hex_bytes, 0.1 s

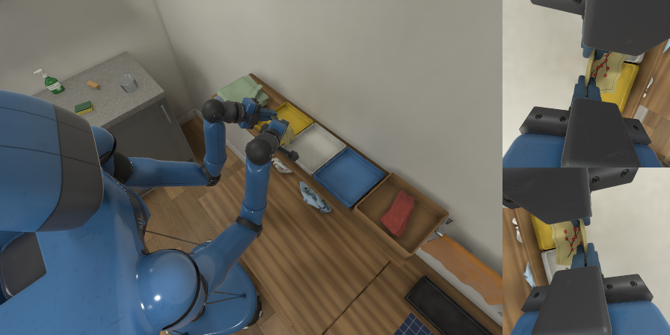R 56 653 586, 36 45 81, 38 -87 31, 7. L 17 653 637, 82 48 32, -39 87 -31, 7. Base. Camera 1138, -7 84 54, 100 9 0

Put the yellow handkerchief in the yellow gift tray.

81484289E817805815F007867BF8687DE7F47F3EA1800800800
